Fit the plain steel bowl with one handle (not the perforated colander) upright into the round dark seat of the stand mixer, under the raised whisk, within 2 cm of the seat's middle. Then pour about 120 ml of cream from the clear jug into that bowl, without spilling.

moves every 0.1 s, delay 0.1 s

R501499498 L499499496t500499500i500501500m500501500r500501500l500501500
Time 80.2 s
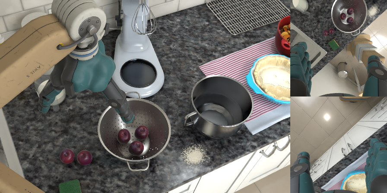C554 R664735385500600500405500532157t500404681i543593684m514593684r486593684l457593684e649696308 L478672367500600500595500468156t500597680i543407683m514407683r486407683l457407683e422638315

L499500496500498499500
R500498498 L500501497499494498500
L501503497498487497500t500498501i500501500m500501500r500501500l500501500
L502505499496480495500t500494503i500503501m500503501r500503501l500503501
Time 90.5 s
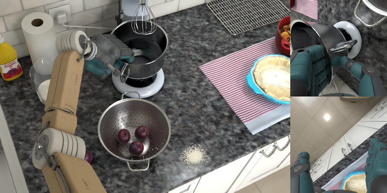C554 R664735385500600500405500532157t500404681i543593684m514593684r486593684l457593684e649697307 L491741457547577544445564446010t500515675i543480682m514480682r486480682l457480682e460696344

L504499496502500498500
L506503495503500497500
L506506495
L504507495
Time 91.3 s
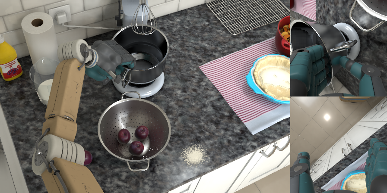C554 R664735385500600500405500532157t500404681i543593684m514593684r486593684l457593684e649697307 L492747456548575545446566448010t500515675i543480682m514480682r486480682l457480682e459700341

L498495495500500500500
L502494498499500502500
L506494501498500503500
L507494502497500502500
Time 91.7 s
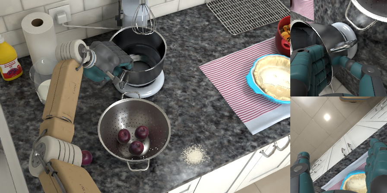C554 R663735385500600500405500532157t500404681i543593684m514593684r486593684l457593684e649697307 L490747454546577544445564447010t500515675i543480682m514480682r486480682l457480682e459700341

L506494503498500502500
L505495502499500502500
L504496500
L504495500501500499500
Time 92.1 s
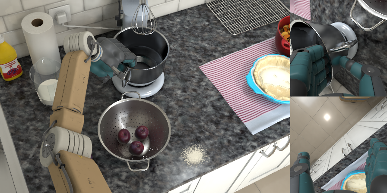C554 R664735385500600500405500532157t500404681i543593684m514593684r486593684l457593684e649697307 L493746457541582539441557443010t500515675i543480682m514480682r486480682l457480682e464697346

hold
hold
L501496497
Lt500485494i500510496l500510496
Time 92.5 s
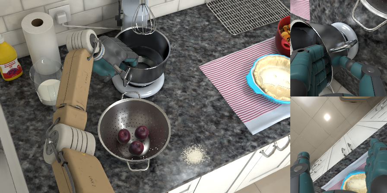C554 R664735385500600500405500532157t500404681i543593684m514593684r486593684l457593684e649697307 L493746457541583539440556443010t500515675i543480682m514480682r486480682l457480682e466696347

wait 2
L501495497
L502495496
hold
L501495497
hold
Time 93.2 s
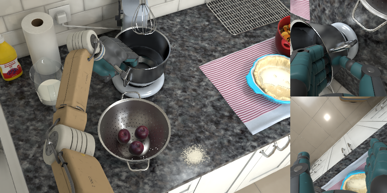C554 R664735385500600500405500532157t500404681i543593684m514593684r486593684l457593684e649697307 L494746457541583539440556443010t500515676i543480682m514480682r486480682l457480682e466696347

hold
L501496497
L501497497
L501498497
L501500497500500500500t500489496i500508497m500507498r500507498l500508497
L500498497t500496499i500503499m500502499r500502499l500503499
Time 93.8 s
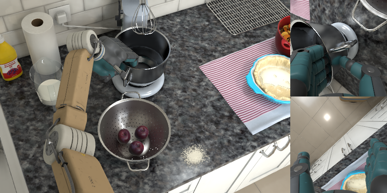C554 R664735385500600500405500532157t500404681i543593684m514593684r486593684l457593684e649697307 L494746457541583539440556443010t500515676i543480682m514480682r486480682l457480682e466696347

L499495496t500501500i500499500m500499500r500499500l500499500
L497485493t500501500i500499500m500499500r500499500l500499500
L493473489
L486465482
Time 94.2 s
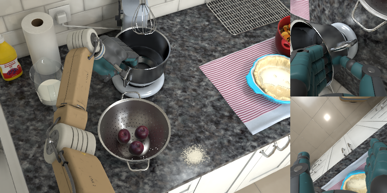C554 R664735386500600500405500532157t500404681i543593684m514593684r486593684l457593684e649697308 L493745457540583538440556442013t500517676i543478683m514478683r486478683l457478683e465696347

L481465477t500502500i500498500m500498500r500498500l500498500
L475467474501499497500t500511502i500491500m500492500r500492500l500491500
L472472474501497493500t500509503i500496500m500496500r500496500l500496500
L470483477503494487500t500514503i500493500m500493500r500493500l500493500
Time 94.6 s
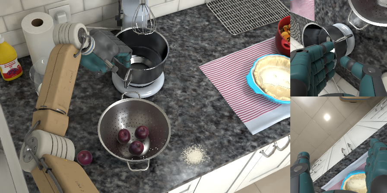C554 R664735385500600500405500532157t500404681i543593684m514593684r486593684l457593684e649697307 L486730449541582540441557443018t500519676i543475683m514475683r486475683l457475683e451693340

L470493480504490482500t500509503i500497501m500498501r500498501l500497501
L470503484506486480500t500513502i500492501m500492501r500492501l500492501
L472510487508483480500t500506501i500497500m500497500r500497500l500497500
L477515490509481481500t500510501i500493500m500493500r500493500l500493500
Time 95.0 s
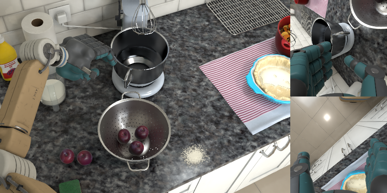C554 R664735385500600500405500532157t500404681i543593684m514593684r486593684l457593684e649696308 L473726441552568551464572440036t500531680i543469684m514469684r486469684l457469684e433690323

L481516493510480482500t500504501i500498500m500498500r500498500l500498500
L485513495511480482500t500508500i500494500m500494500r500494500l500494500
L488508495511479482500t500503500i500498500m500498500r500498500l500498500
L489502494510479482500t500508500i500493500m500493500r500493500l500493500
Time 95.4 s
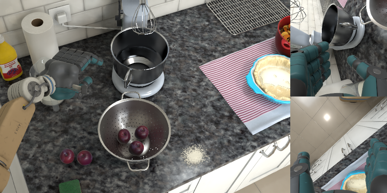C554 R664735385500600500405500532157t500404681i543593684m514593684r486593684l457593684e649696308 L465732439550545574503584446048t500538680i543464684m514464684r486464684l457464684e425694306

L490498491510480482500t500503500i500498500m500498500r500498500l500498500
L489496489509481482500t500508500i500493500m500493500r500493500l500493500
L489494488508481482500t500503500i500498500m500498500r500498500l500498500
L489494487507482482500t500507500i500493500m500493500r500493500l500493500
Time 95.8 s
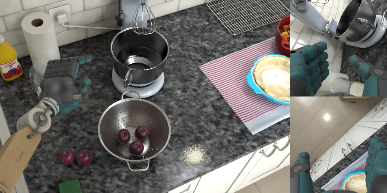C554 R664735385500600500405500532157t500404681i543593684m514593684r486593684l457593684e649696308 L460732436534522591540584465059t500543680i543459684m514459684r486459684l457459684e423700294

L490495486505483483500t500511500i500490500m500490500r500490500l500490500
L491497484504483482500t500506500i500495500m500495500r500495500l500495500
L489499482503482480500t500509500i500493500m500493500r500493500l500493500
L487502479502482480500t500504500i500497500m500497500r500497500l500497500
